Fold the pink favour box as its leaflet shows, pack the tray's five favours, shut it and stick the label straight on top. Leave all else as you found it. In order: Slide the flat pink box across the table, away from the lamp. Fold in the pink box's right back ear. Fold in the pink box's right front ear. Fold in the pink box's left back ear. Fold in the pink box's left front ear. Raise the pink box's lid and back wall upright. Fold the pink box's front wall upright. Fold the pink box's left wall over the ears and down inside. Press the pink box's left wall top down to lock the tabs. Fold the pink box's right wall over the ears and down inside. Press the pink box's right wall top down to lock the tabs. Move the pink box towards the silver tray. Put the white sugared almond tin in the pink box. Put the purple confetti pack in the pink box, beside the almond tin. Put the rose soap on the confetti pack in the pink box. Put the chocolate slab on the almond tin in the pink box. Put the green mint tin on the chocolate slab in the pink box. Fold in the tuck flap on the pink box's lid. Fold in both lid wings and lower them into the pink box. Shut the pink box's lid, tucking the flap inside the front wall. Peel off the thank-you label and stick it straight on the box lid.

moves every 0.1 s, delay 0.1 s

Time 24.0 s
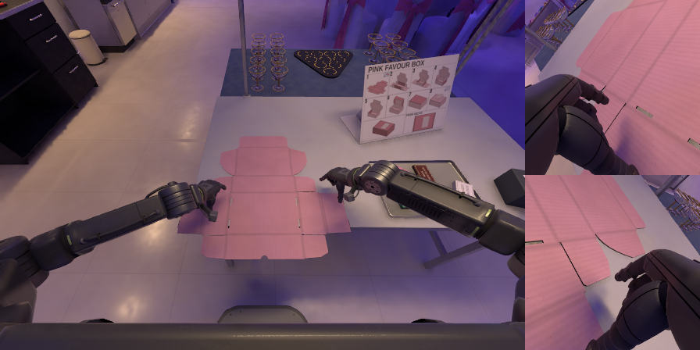C553 R558649345495600502450496587060t513489603i513587604m505536563r491534555l482533551e614584266 L465647329502600508466508406062t513511603i513410603m505464563r492466555l482468550e392596265 E500553

R518484536515486509500 L557501478515496494500
R518484537515486509500 L556506476515497495500
R518484537516486510500 L557509476515497495500
R517484536516486510500 L556510478515497495500
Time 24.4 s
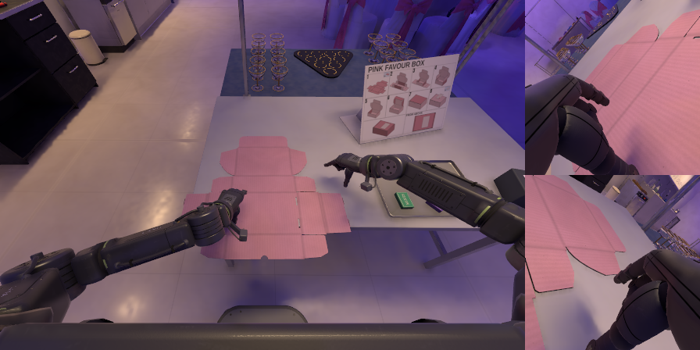C553 R564644359481597517437475574059t513489603i513585605m505536563r491534555l482533551e611585270 L486647322507596526472527408061t513511603i513411603m505464563r492466555l482468550e406612262 E500553

R512488526512489508500 L543507484512497496500
R506493514508494505500 L525503490
L510501495
hold
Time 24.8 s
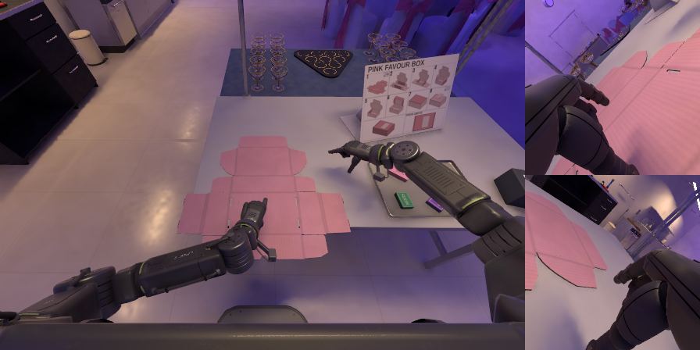C553 R568640368471592526432461562059t513489603i513585605m505536563r491534555l482533551e606591272 L499649318510592538476539411061t513511603i513411603m505464563r492466555l482468550e416619259 E500553

hold
hold
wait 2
R499499499 L497500500e497497504
L497501501
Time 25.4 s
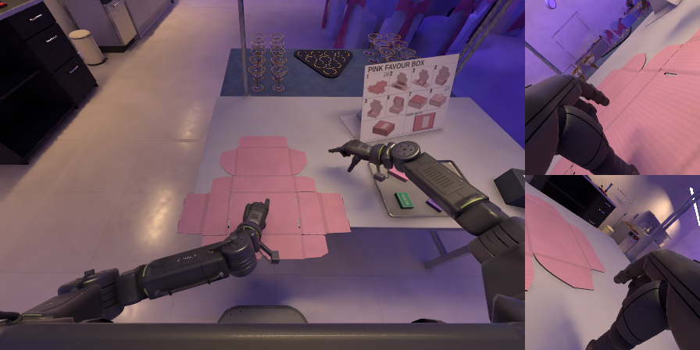C553 R568640368470592527432460562059t513489603i513585605m505536563r491534555l482533551e606591272 L500649318510592538476540412061t513511603i513411603m505464563r492466555l482468550e416619259 E500553

hold
hold
hold
hold
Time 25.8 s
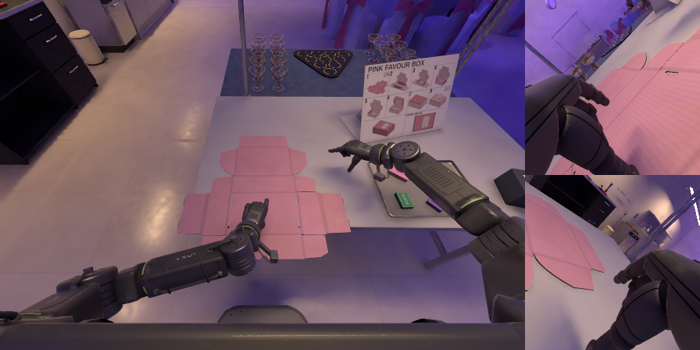C553 R568640368470592527432460562059t513489603i513585605m505536563r491534555l482533551e606591272 L499650318510592538476540412061t513511603i513411603m505464563r492466555l482468550e416619259 E500553

hold
Rt508505502i500507498m500500502 L499499499
Rt533525500i502517493m499503517r500498508l501500501
Rt549551488i506527484m498532541r499510532l499502517
Rt540570470i508529480m498577531r495549544l491526536
Rt505574460i507520484m499584507r494585519l485562525
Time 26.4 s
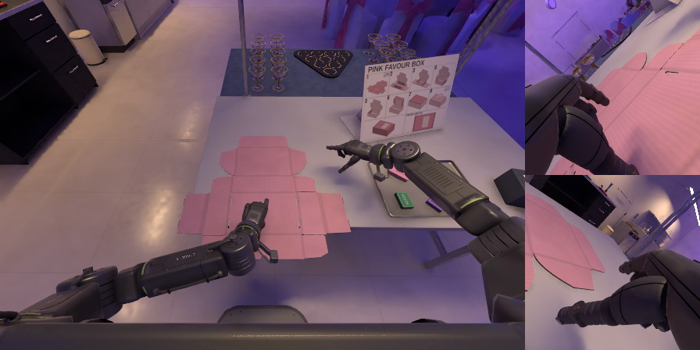C553 R568640368470592527432460562042t555522599i517605596m504550596r491536577l481532561e606591272 L499649318510592538476540412061t513511603i513411603m505464563r492466555l482468550e416619259 E500553

Rt487551470i504509491m500558485l486565505
Rt483527483i502503496m501520487l490542488
Rt489509496i501501498m501507493l499514490
Rt494503499i500502497m500505494r500506494l499505494
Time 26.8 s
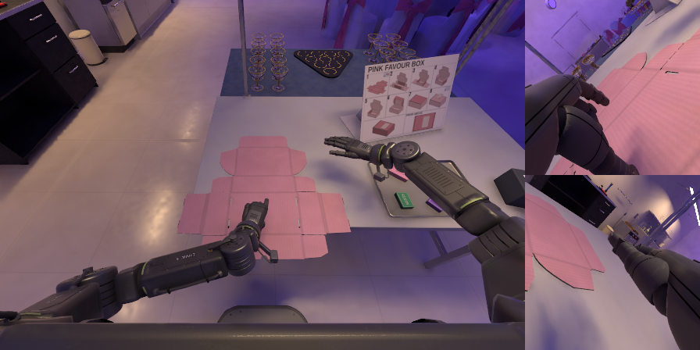C553 R568640368470592527432460562023t550586562i522618583m504624590r485617587l467599576e606591272 L499649318510592538476540412061t513511603i513411603m505464563r492466555l482468550e416619259 E500553

Ri500502498r500505495l500504496
Rt499500500
Rt499501499
Rt501500500
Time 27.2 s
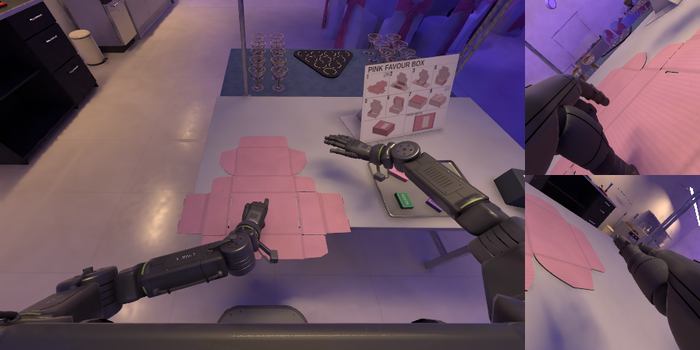C553 R568640368470592527432460562025t547587563i522621581m504628585r485622582l467603572e606591272 L499649318510592538476540412061t513511603i513411603m505464563r492466555l482468550e416619259 E500553

hold
Rt499500500
Rt499500500
hold
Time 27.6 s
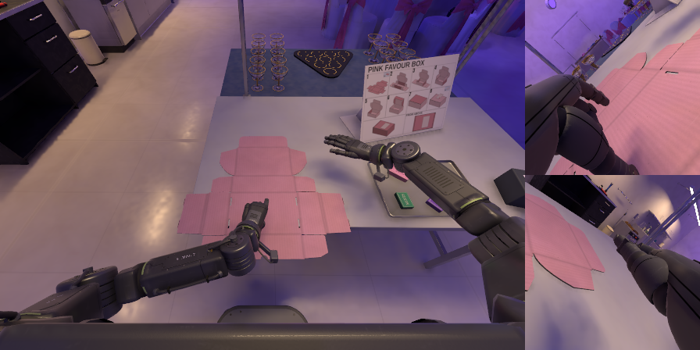C553 R568640368470592527432460562025t547587562i522621581m503628585r485622582l467603572e606591272 L499649318510592538476540412061t513511603i513411603m505464563r492466555l482468550e416619259 E500553

hold
hold
R496515503502501502500 L501506503
R494531507503503503500 L502511506501499499500
R492544510504504505500 L502513506
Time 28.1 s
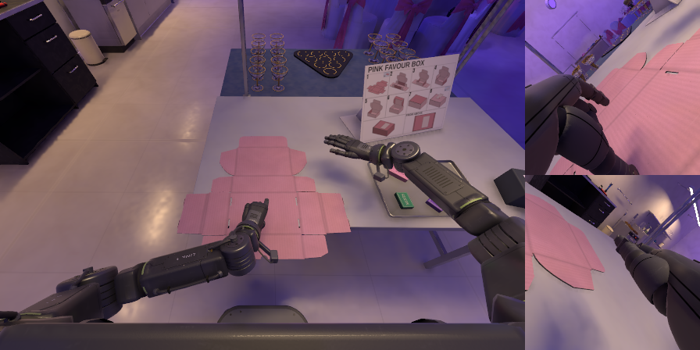C553 R568641368470591527433459562025t547587562i522621581m503628585r485622582l467603572e606592273 L499650318510592538476540412061t513511603i513411603m505464563r492466555l482468550e416619260 E500553

R492548511505505505500 L500511503
R492549511506506505500 L499509500
R489547509505506504500 L499509499
R479535507504504503500 L499508499
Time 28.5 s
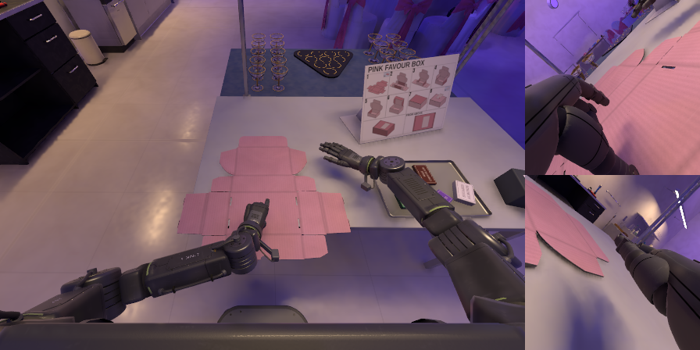C553 R565656372466588533438452563025t547587562i522621581m503628585r485622582l467603572e593602276 L500653320510591539477540412061t513511603i513411603m505464563r492466555l482468550e417619259 E500553

R468520505
R461508503
R459503501e492506498
R459500499e494505498
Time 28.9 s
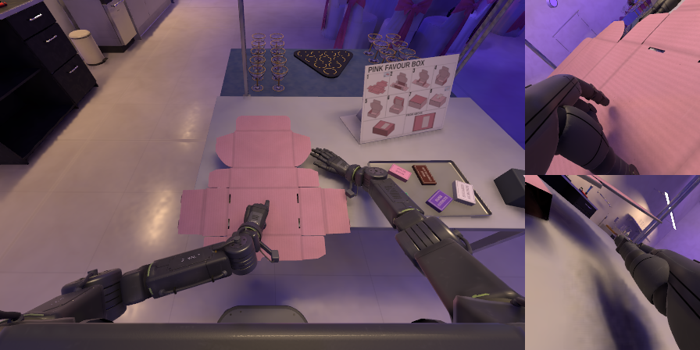C553 R555665375465586537442448563025t547587562i522621581m503628585r485622582l467603572e582607280 L500655320510592539477540411061t513510603i513411603m505464563r492466555l482468550e418620259 E500553

R460499498
R460499497
R461499497 L499502500500500500500t500501500
R471499498 L499503501495500501500
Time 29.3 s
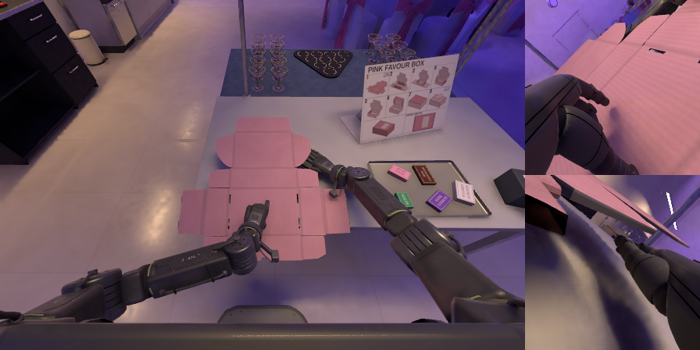C553 R544666375465586537442449563025t547587562i522621581m503628585r485622582l467603572e580608279 L500655320510592539477540411060t513510603i513411603m505464563r492466555l482468550e418620259 E500553

L499505503489500503500
L500506504484500504500
L501507504482500505500
L501507503482500505500
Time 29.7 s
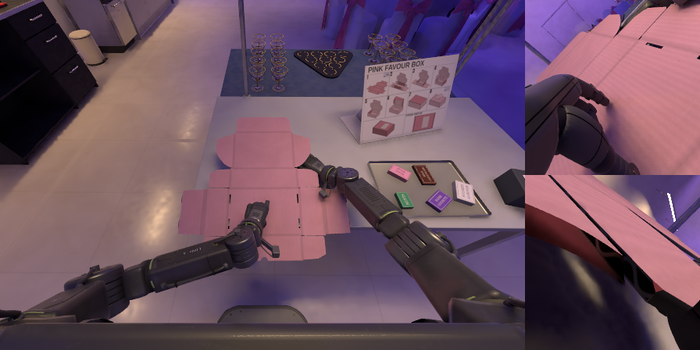C553 R537666374465586537442449563025t547587562i522621581m503628585r485622582l467603572e579609279 L500656321508595529476530408061t513510603i513411603m505464563r492466555l482468550e419619262 E500553

L500508503482500505500e509494520
L499509502482500505500i500501501
R500496499500499500500 L499509501482501505500
R503483497498494498500 L499509500487501504500
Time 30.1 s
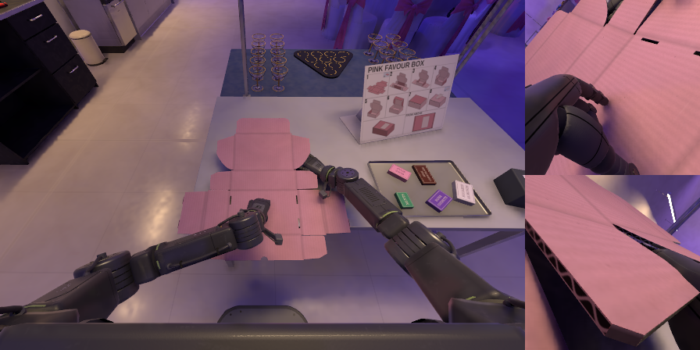C553 R537666375465586538442448563025t547587562i522621581m503628585r485622582l467603572e578609279 L500658321503599510476510404061t513510603i512409603m505464563r492466555l482468550e422617268 E500553

R506468494496487496500 Li501503501
R507458489495482494500 Lt499503499i502504502
R507455485494480492500t500501499e536464511 L499506498497500501500i503505502
R507455482493479491500t500501499 Li503506503
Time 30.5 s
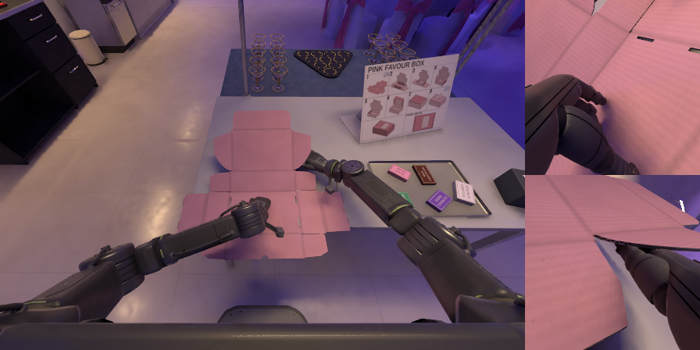C553 R538658373464588532433452557025t546587563i522621581m503628585r485622582l467603572e585604280 L500659321500600500475500403061t513509604i511408602m505464563r492466555l482468550e423616270 E500553

R508456480493478490500t500501499 Lt500503499
R508458477493477490500t501500499 Li503506502
R507462474494477491500t502500499
R506468471496478494500 Li503506502
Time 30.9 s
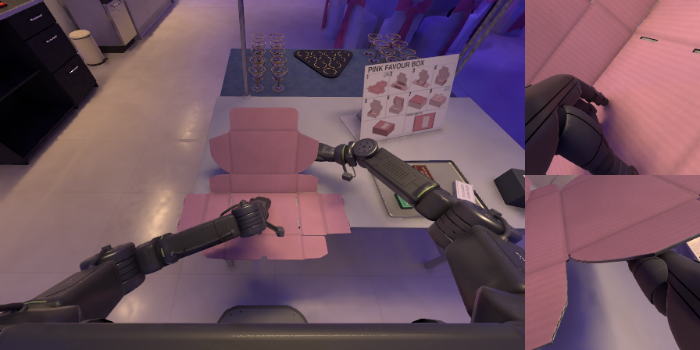C553 R541642365468594515415465539024t545588563i522620581m503628585r485622582l467603572e597591283 L500659321500600499475499403062t512511603i512410603m505464563r492466555l482468550e424616271 E500553

R504475469498480497500t503499499
R502483469499484499500 Li502507502
R501488470499489500500t504499499 Lt500501500i502508503
R500491471499492500500t503499500 Li502510503
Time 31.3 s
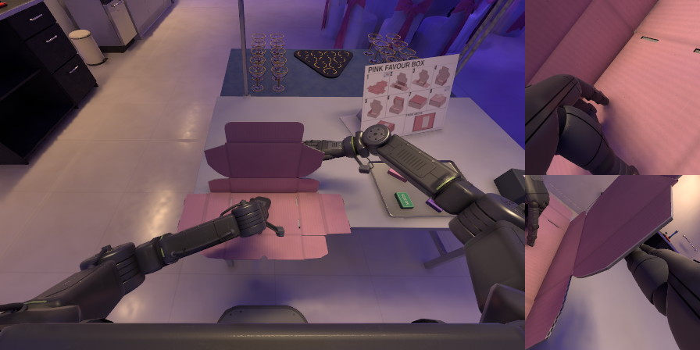C553 R543635356470595507407469521024t544588562i522620581m503628585r485622582l467603572e602587281 L500659321500600499475499403062t513512603i513410603m505464563r492466555l482468550e424616271 E500553

R500493474e515494488 Li502511503
R500495481500496500500t504499500 Lt500499500i502512503
R500498492500498500500 Lt500499500i502513503
R499501511500502501500 Li502514503
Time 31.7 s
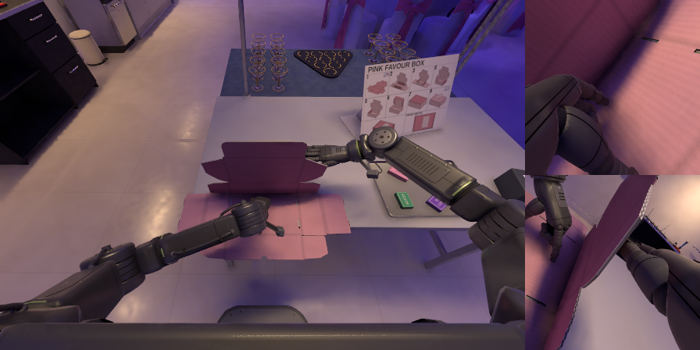C553 R543633348470595505406470516024t545588562i522620581m503628585r485622582l467603572e606585278 L500659322500600500475500403062t513512603i513411603m505464563r492466555l482468550e424616271 E500553

R499505527500506501500t504499500 Li502514504
R499510537500512500500
R498516540500518500500 Lt500498501
R496523536502522503500
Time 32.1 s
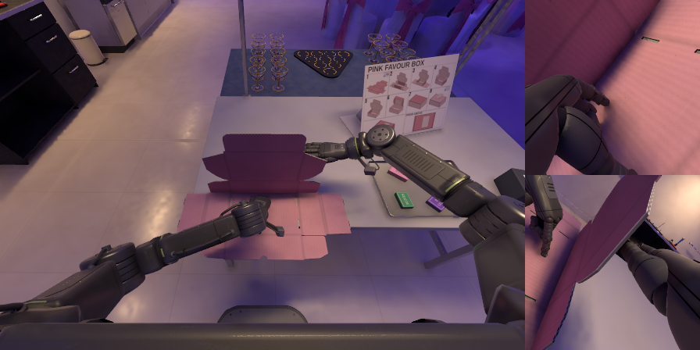C553 R543634355469595506407469521025t548587562i522620581m503628585r485622582l467603572e602587281 L500658322500600500475500403062t513512602i513411604m505464563r492466555l482468550e423616271 E500553

R493530531504523505500
R491537526505523508500t501499500 Lt500497501
R491541523506522509500
R492544520507522509500t499500501e471532494 Li501513503
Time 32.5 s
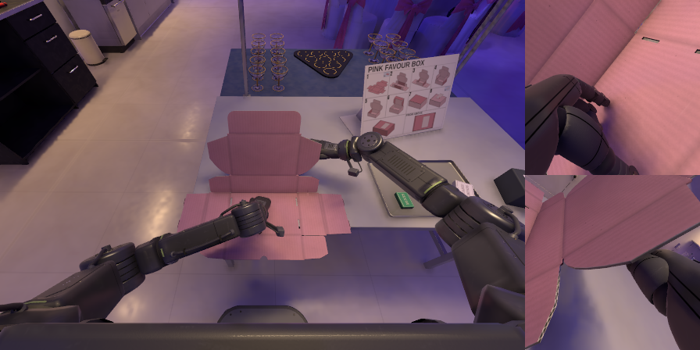C553 R541643366467593515417464542025t549587562i522620581m503628585r485622582l467603572e595593283 L500658322500600500475500403062t513512603i513412604m505464563r492466555l482468550e423616271 E500553

R495545517508521508500t498501501e468533493 Lt500497501
R504543513507519507500e469530492
R517539509506517506500
R533528505504513504500
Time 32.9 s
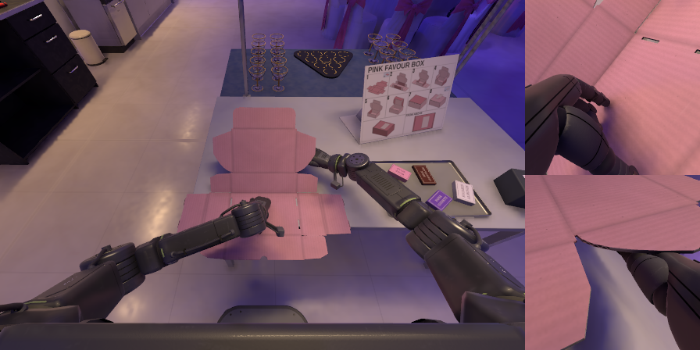C553 R540658374462587531434451557025t547587563i522620581m503628585r485622582l467603572e584605280 L500659322500600500475500403061t513511603i513412604m505464563r492466555l482468550e424616271 E500553

R546517502 Lt500497501
R554510501501504500500
R553507501501502499500
R538504501 Lt500496501
